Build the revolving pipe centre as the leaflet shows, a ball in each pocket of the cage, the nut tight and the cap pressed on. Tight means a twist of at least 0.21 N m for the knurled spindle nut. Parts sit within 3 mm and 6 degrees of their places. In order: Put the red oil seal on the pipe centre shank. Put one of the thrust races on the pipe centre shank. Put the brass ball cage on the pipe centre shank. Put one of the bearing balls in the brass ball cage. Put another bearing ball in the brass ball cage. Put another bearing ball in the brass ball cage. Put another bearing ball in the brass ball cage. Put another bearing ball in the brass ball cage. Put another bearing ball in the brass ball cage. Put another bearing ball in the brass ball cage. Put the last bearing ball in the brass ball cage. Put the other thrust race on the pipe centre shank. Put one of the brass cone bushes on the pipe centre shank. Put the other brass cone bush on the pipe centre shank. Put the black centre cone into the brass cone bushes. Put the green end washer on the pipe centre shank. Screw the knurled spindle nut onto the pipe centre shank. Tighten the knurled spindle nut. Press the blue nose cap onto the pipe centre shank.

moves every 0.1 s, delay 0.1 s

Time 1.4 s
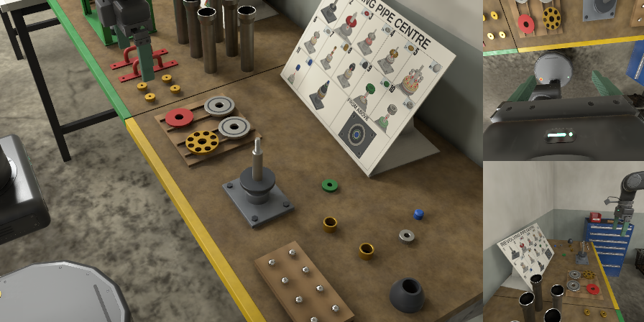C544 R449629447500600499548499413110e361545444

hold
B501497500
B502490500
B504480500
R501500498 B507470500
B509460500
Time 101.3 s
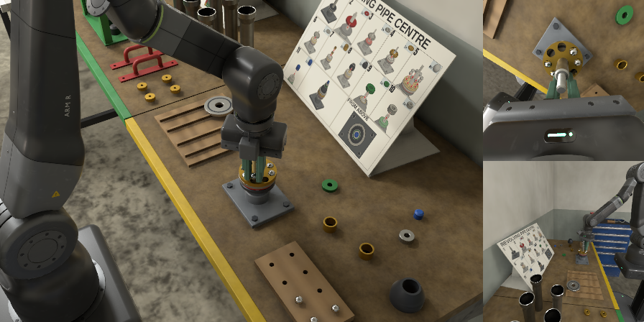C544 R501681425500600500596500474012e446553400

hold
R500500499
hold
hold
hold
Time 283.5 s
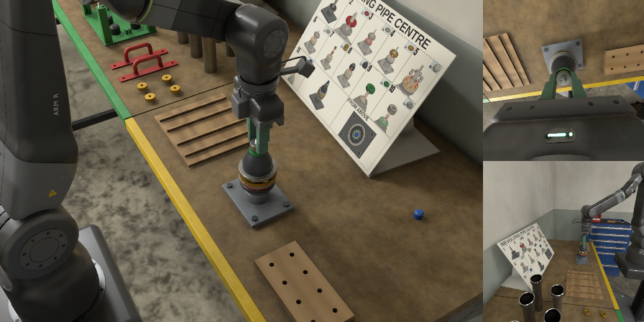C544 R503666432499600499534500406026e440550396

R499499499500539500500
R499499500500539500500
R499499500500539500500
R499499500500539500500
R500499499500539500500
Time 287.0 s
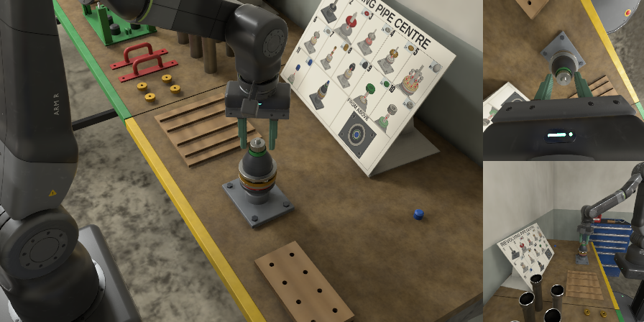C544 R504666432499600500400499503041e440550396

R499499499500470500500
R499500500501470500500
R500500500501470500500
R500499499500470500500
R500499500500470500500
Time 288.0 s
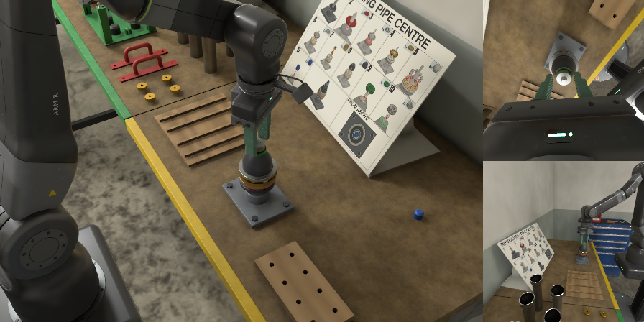C544 R503666432499600500458499409041e440550396

R500499499500470500500
R499500499500470500500
R499500499500470500500
R499499500500470500500
R499499500500470500500
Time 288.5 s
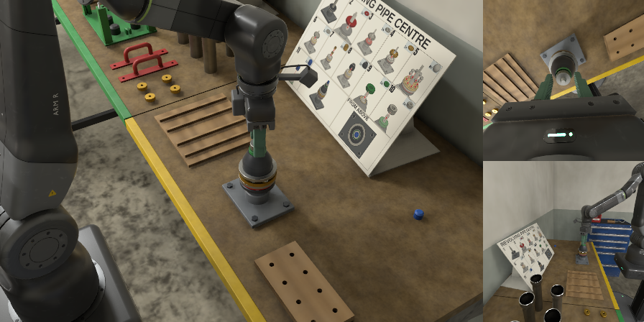C544 R503666432499600499515499401041e440550396

R499499500500470500500
R500500499500470500500
R500500499500470500500
R499500499500470500500
R499499500500470500500
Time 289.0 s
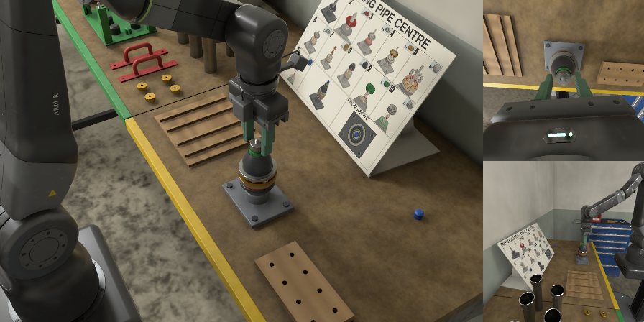C544 R503666432500600499571499430041e440550396

R500499500500470500500
R500500499500470500500
R499500499500473500500
R499499500500484500500
hold
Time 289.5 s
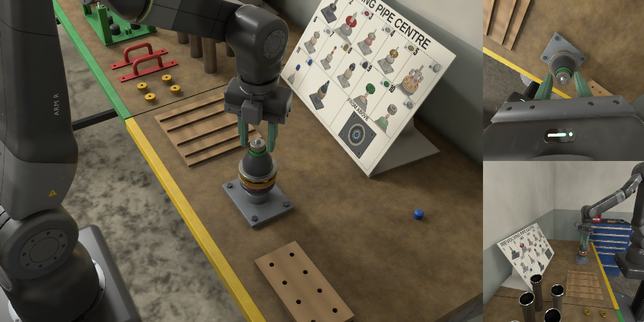C544 R503666432500600499596500471041e440550396

R500500499500499500500
R499500499
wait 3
R500499499500500500495
hold
hold
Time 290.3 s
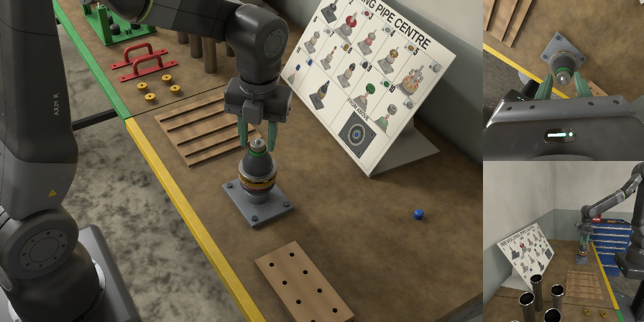C544 R503666432500600499596500472041e440550396

hold
R499500500500500500495
hold
R499500499500500500495
hold
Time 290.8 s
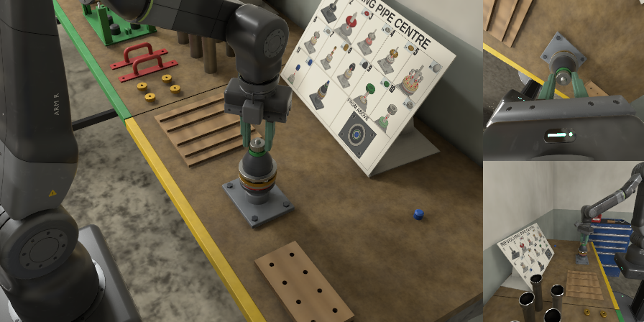C544 R503666432500600499596500472027e440550396

R499499499500500500495
hold
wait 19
R500499499500504500500
R500499499500519500500
R500499499500533500500
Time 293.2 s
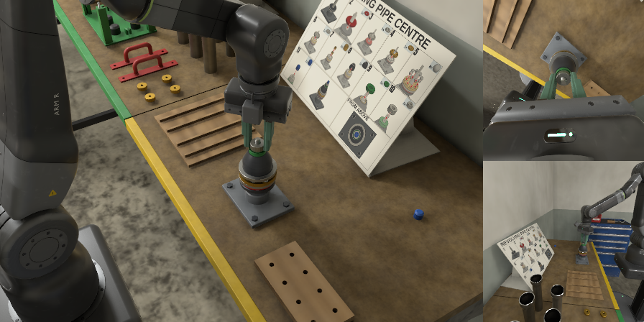C544 R503666432500600499594500466026e440550396

R500499500500538500500
R500499500500539499500
R500499500500539499500
R500499499500539500500
R500499499500539500500
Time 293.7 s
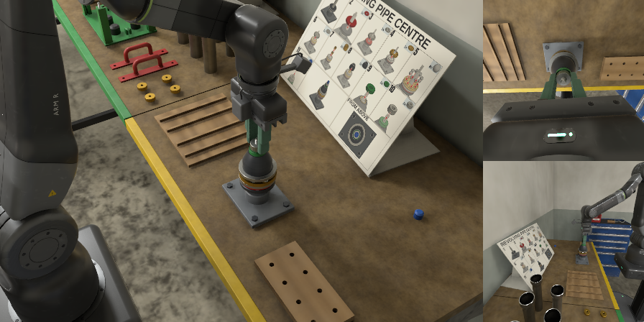C544 R503666432499600499547500412026e440550396

R499499499500539500500
R499499499500539500500
R499499499500539500500
R499499499500539500500
R499499499500539500500
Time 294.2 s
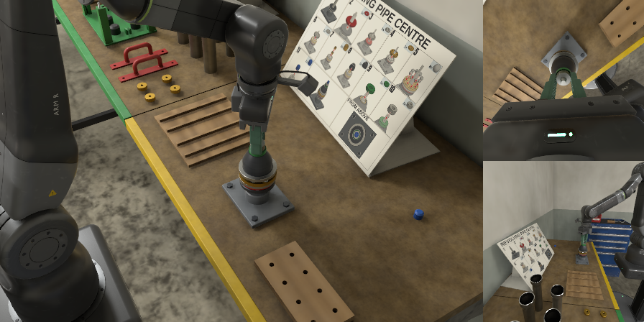C544 R503666432499600500468500405026e440550396

R499499499500539500500
R499499499500539500500
R499499499500539500500
R499499499500539500500
R499499499499539500500
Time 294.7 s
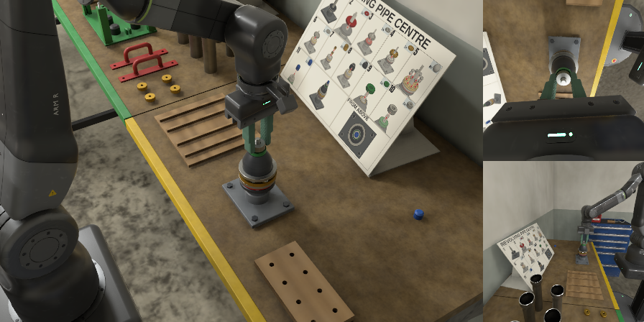C544 R504666432499600501416500446026e440550396

R499499500499539500500
R499499500500539500500
R499499500500539500500
R499499499500535500500
R499499499500521500500
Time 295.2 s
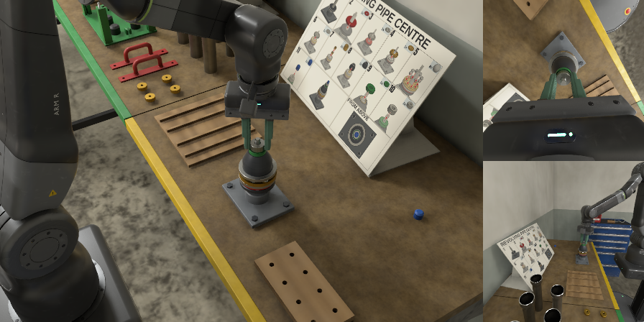C544 R504666432499600500401499517026e440550396

hold
hold
R499499499500500500515
hold
hold
hold
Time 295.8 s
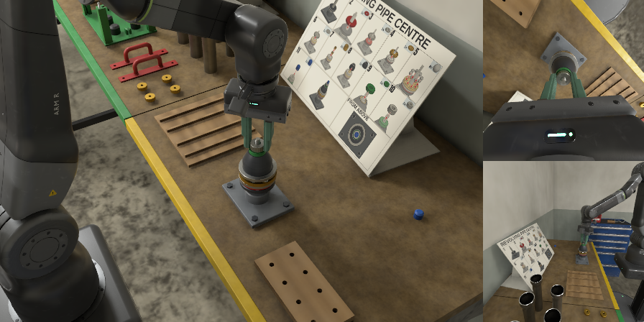C544 R504666432499600500404499529034e440550396

R500500500
hold
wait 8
R499499499500500500495
hold
hold
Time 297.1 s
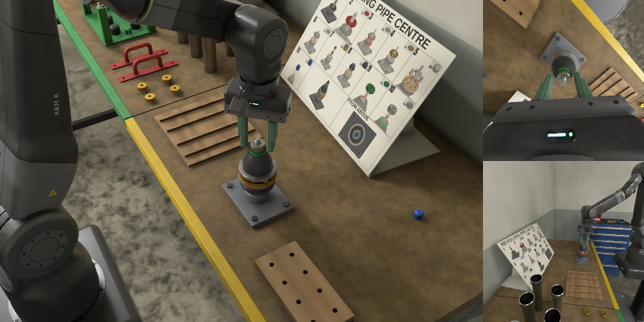C544 R504666432499600500404499529041e440550397

hold
R500500500500500500495
hold
R499499499500500500495
R499499499
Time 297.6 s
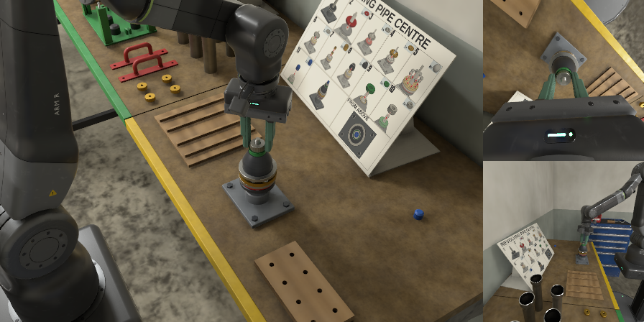C544 R504666432499600500404499529031e440550397

R499499499501500499495
hold
R499499499500500500500
hold
hold
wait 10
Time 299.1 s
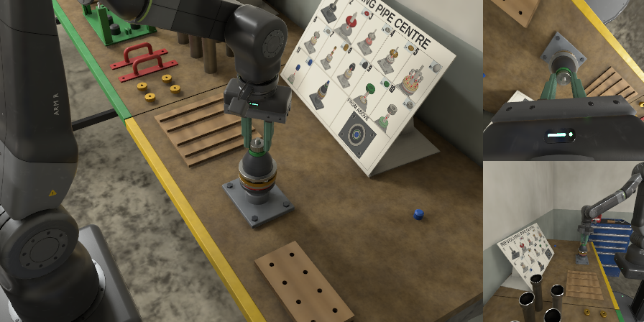C544 R504666432500600501404499529026e440550396

hold
hold
hold
R499499499500500500515
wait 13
R500500500500497500500
R500500500500486500500
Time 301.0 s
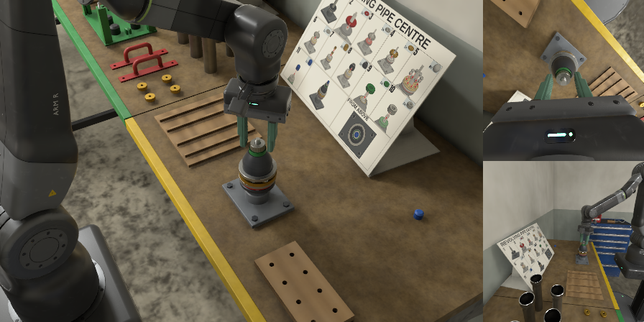C544 R504666432499600501404499529041e440550396

R499500500500475500500
R499499499500470500500
R499499499500470500500
R500499499500470500500
R500500499500470500500
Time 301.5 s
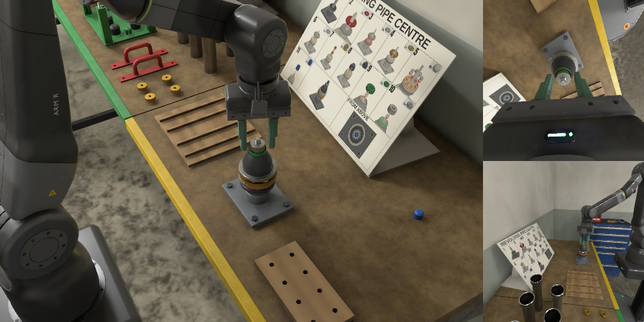C544 R504666432499600500401499485041e440550396

R499500499500470500500
R499499500500470500500
R499499500500470500500
R500500499500470501500
R500500499500469501500
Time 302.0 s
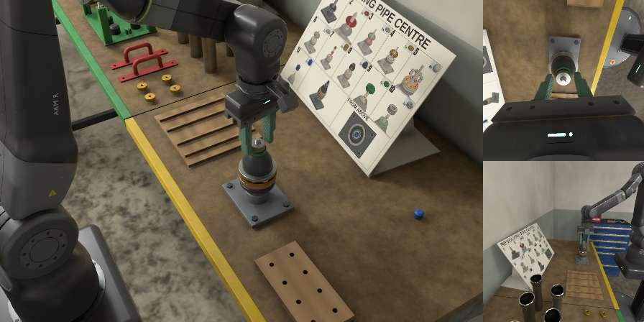C544 R503666432499600500429499429041e440550396

R499499500500470500500
R499499500500470500500
R499499499500470500500
R499500499500470500500
R499500500500470500500
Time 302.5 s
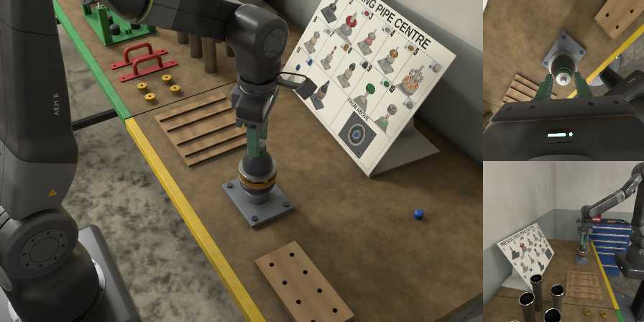C544 R503666432499600499474499403041e440550396

R500500500500470500500
R500499499500470500500
R500499499500470500500
R499499499500470500500
R499500500500470500500
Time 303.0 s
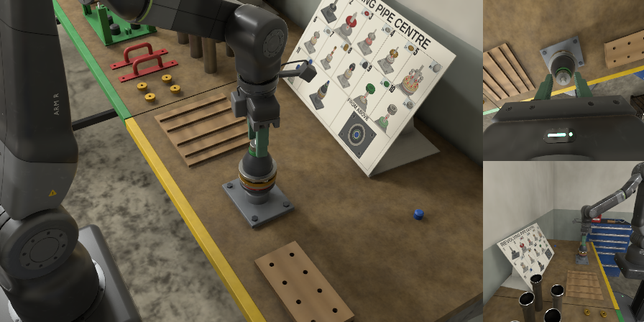C544 R503666432499600498532499405041e440550396

R499500500500469500500
R500500499500469500500
R500499499500470500500
R499499499500470500500
R499499500500470500500
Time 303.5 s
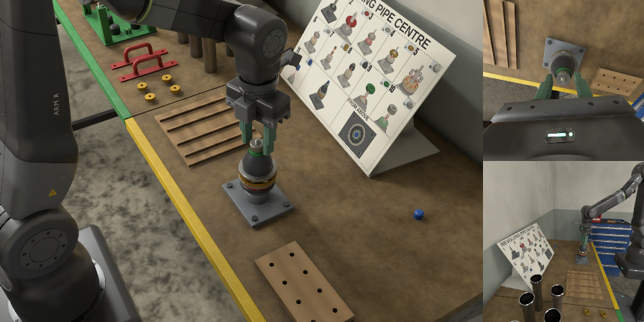C544 R503666432500600498582499443041e440550396

R500500500500473500500
R500500500500484500500
hold
R499499499
hold
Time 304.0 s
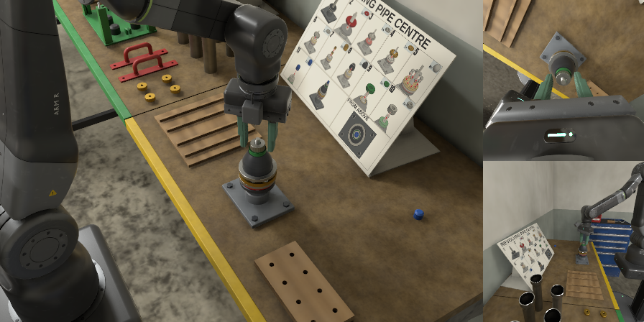C544 R503666432501600498596499472041e440550397

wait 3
R499500499500500500495
hold
R500499499
hold
R499499500500500500495
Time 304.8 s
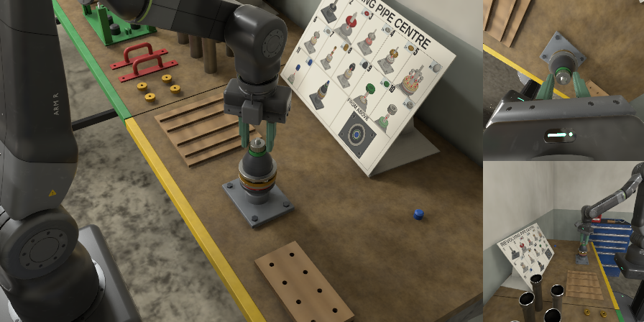C544 R503666431501600498596499471036e440550396

R499500500
R499500499500500500495
hold
R500499499500500500495
hold
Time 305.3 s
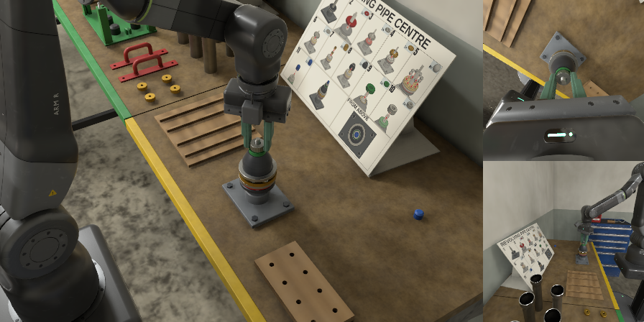C544 R503666432501600498596499472026e440550396

hold
hold
hold
hold
hold
hold
hold
R499499499
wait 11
R499499499500502500500
R499499499500507500500
R499499499500512500500
R499499499500515500500
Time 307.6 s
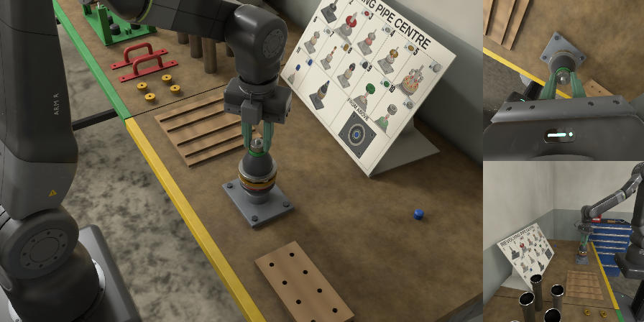C544 R503666432501600498594499465026e440550396

R499499499500515500500
R499499499500515500500
R499499499500515500500
R499499499500515500500
R499499499500515500500
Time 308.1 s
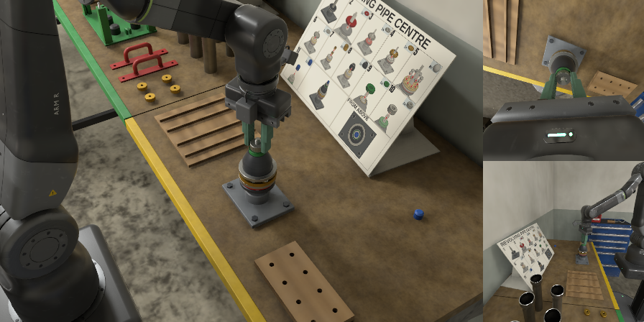C544 R503666432500600498580499439026e440550396

R499499499500515500500
R499499499500515500500
R499499499500515500500
R499499499500515500500
R499499499500515500500
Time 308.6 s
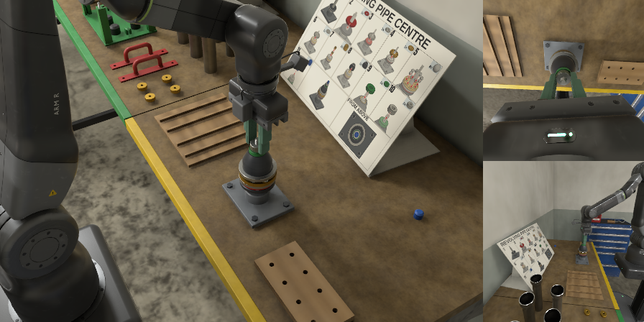C544 R503666432499600498559499419026e440550396

R499499499500515500500
R499499499500515500500
R499499499500515500500
R500499499500515500500
R500499499500514500500
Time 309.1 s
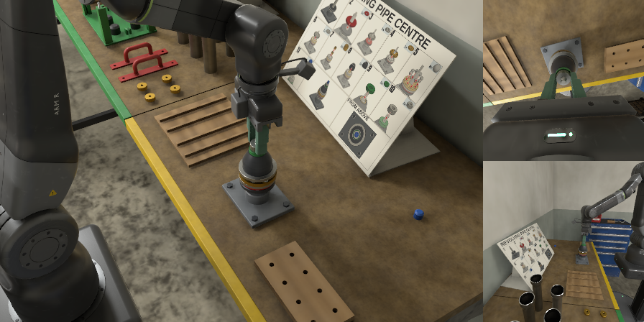C544 R503666432499600499530499405026e440550396

R500499499500508500500
hold
hold
R499499499500504500500
R499499499500517500500
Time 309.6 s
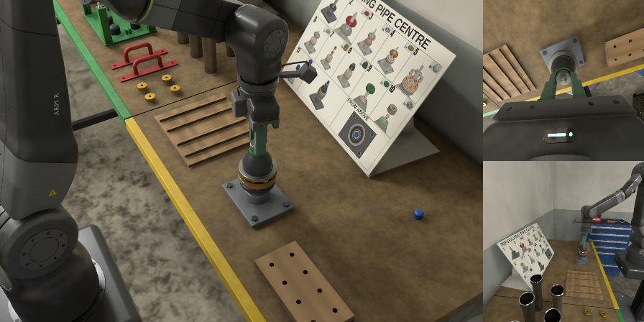C544 R503666432499600499521499402026e440550396

R499499499500530500500
R500499499500535499500
R500499499500536499500
R500499499500537500500
R499499499500537500500
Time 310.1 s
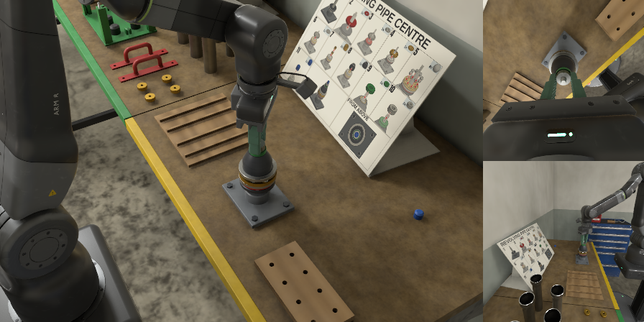C544 R503666432499600499465499406027e440550396

R499500500500537500505
R499500500500537500500
R500500499500537500500
R500500499500537500500
R499500500500537500500
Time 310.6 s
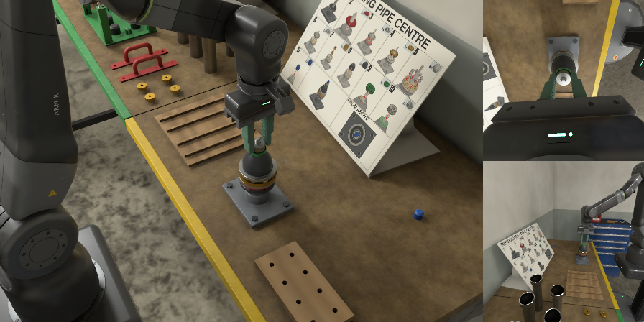C544 R504666432499600501410499457028e440550396

R499499500500492500500
R500499499
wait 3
R499500499500500500515
R499500499500500500514
hold
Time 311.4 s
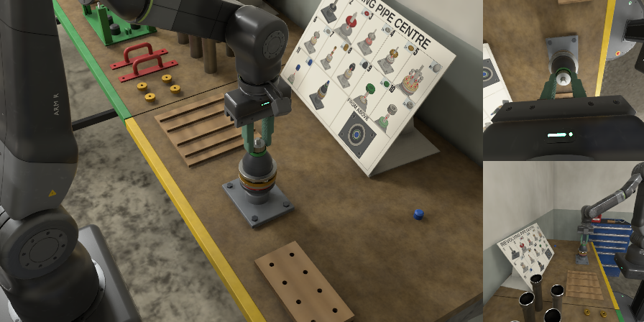C544 R504666432499600501413499451027e440550396

hold
hold
R500499500
hold
hold
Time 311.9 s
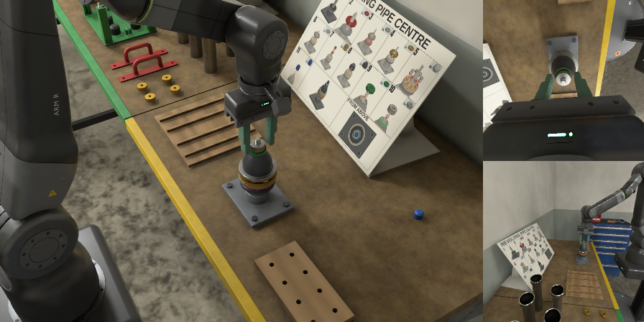C544 R504666432499600501413499451041e440550396

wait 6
R499500499500498500500
R499500499500488500500
R499499499500479500500
R499499499500475500500
R499499500500475500500
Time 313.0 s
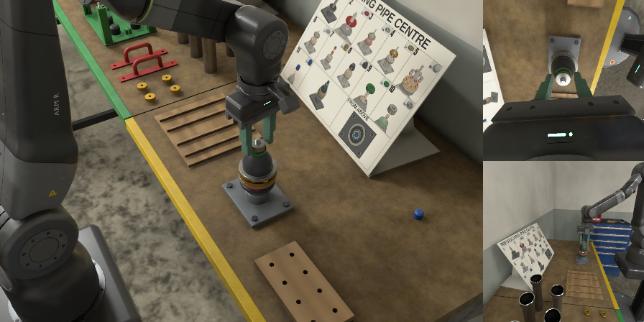C544 R504666432498600500425499433041e440550396

R499500500500475500500
R500500499500475500500
R500499499500475500500
R499499500500475500500
R499500500500477500500
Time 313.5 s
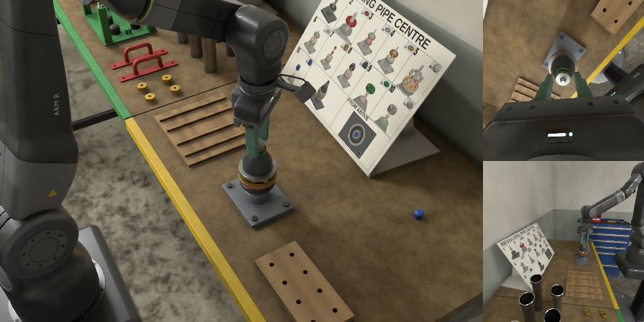C544 R503666432498600499465499406041e440550396

R499500499500487500500
hold
R500499499
R500499499500500500500
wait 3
R499500500500500500460
hold
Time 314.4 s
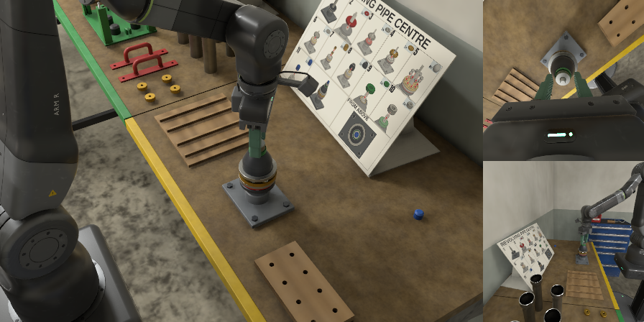C544 R503666432498600499481499402041e440550396

hold
hold
hold
hold
hold
hold
hold
hold
R500499499
hold
hold
hold
hold
R499499499
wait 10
R499499500500501500500
R499499500500505500500
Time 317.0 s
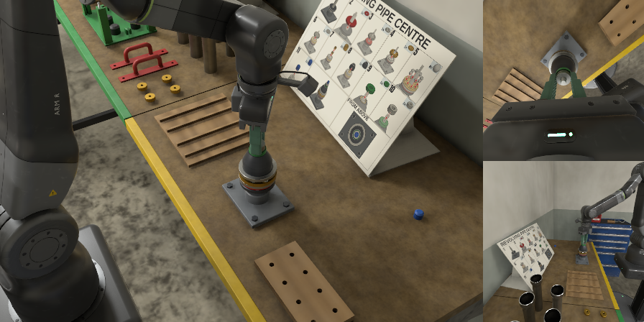C544 R503666432498600499481499402026e440550397

R500499500500509500500
R500499499500511500500
R500499499500511500500
R499499499500511500500
R499499499500498500500
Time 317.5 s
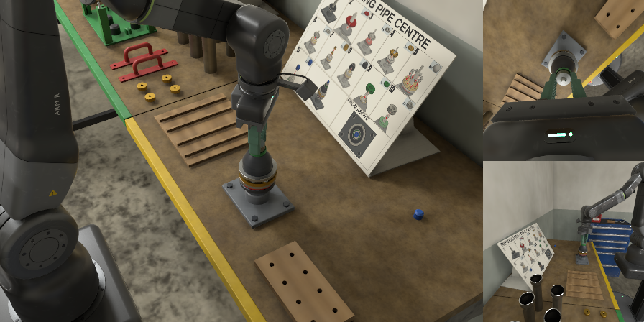C544 R503666432498600499467499405026e440550397

hold
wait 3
R499499499500499500515
hold
hold
hold
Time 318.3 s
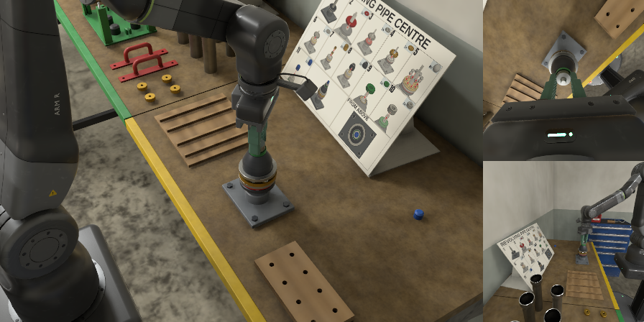C544 R503666432498600499469499405026e440550397

hold
hold
R500500500
hold
hold
hold
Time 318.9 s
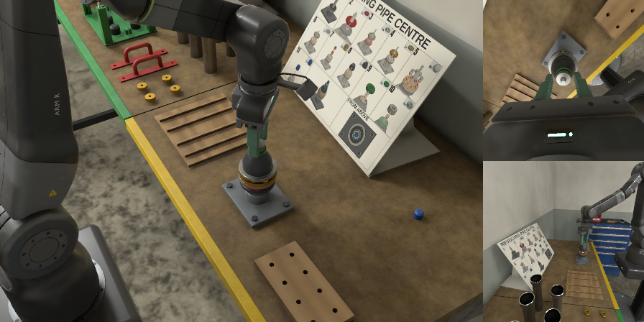C544 R503666432498600499469499405041e441550397

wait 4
R499493499
R501487499
R508482497500499499500
R517481495
R524486494500498500500
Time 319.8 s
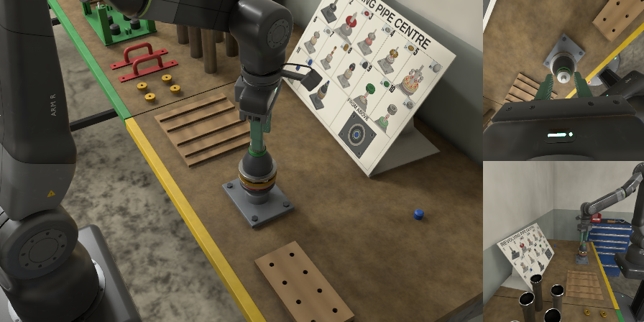C544 R506660431499600499470499405041e439550395

R528494493500497500500
R530501494500497499500
R529504494500497499503
R529506494500497500500
R529507494500497500500
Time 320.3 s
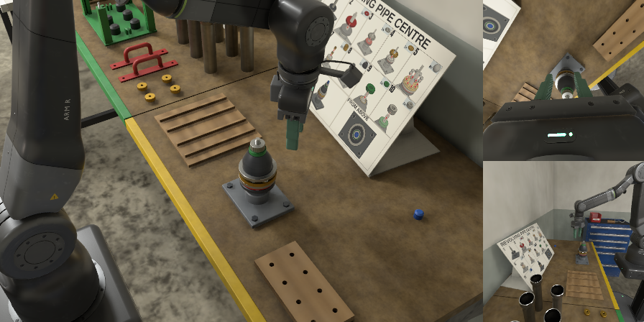C544 R522659429499600499475499403041e448552397

R528507495500497499500
R528507495500497499494
R528507494500497500500
R528507493500497500500
R527507493500497499500
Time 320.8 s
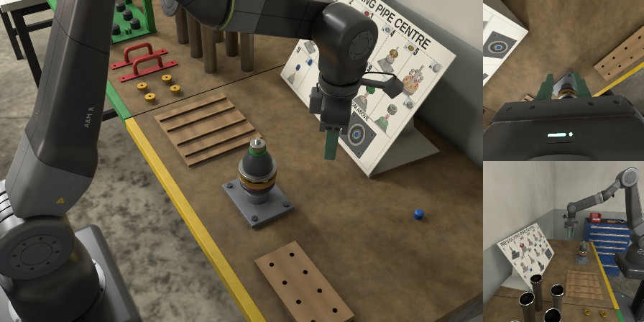C544 R538663426499600499481499402038e461558400

R527507494500497499500
R528508494500497499500
R528510494500497500500
R527510494500497500503
R527511493500497499497
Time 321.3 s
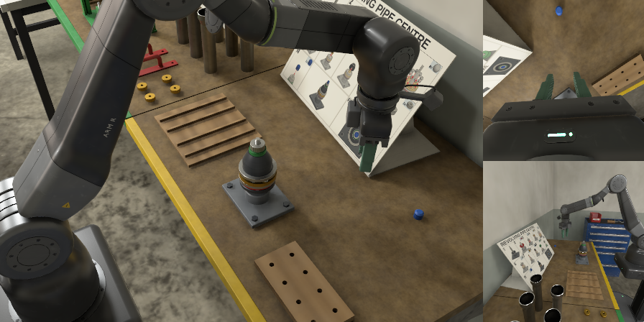C544 R554668423499600499487499401038e473566402

R526512494500497499500
R525513494500498500500
R524514495500498500500
R524515496500497499500
R523518496500497499500
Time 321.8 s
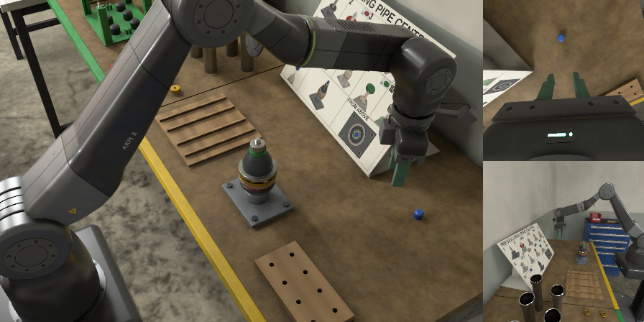C544 R569676420499600499492499400035e486576403

R521520496500497500500
R520522497501497500500
R518523497501497499503
R515524498500498499500
R511525499
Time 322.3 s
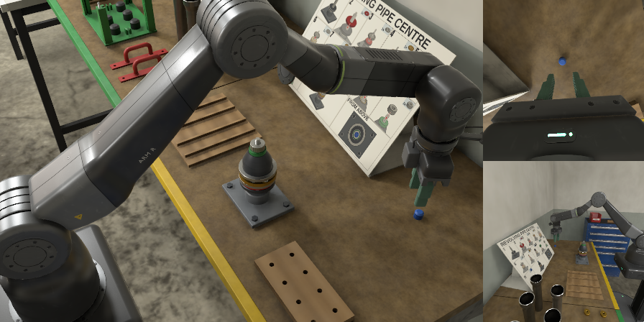C544 R581690419499600499497499400035e498591405

R506522500
R502516499500500500495
R500507500
R500501500
R499499500500500499505
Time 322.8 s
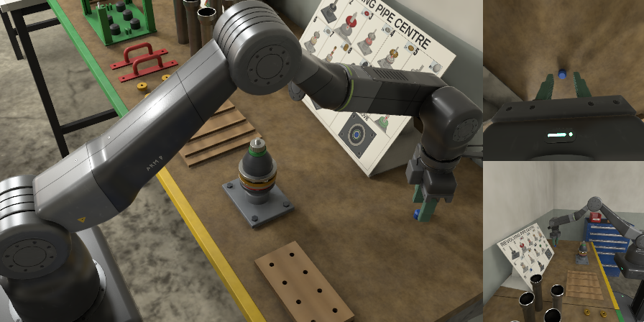C544 R583697418499600499498499400038e502596405

R499499500
hold
hold
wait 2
R499502501500499500500
R499505502500499500503
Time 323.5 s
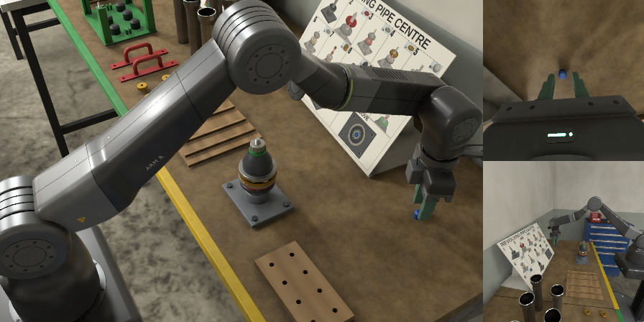C544 R583698419499600499498499400033e502596406

R499508502
R499508500500500500494
R499507500
R499504500
R499502500500500500504
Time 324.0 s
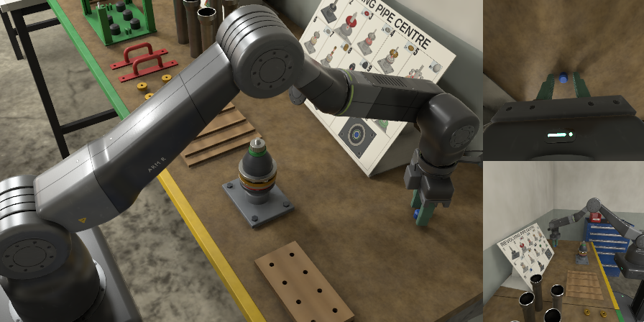C544 R583702419499600499498499400035e503598406

hold
R499499500
hold
hold
R498499500
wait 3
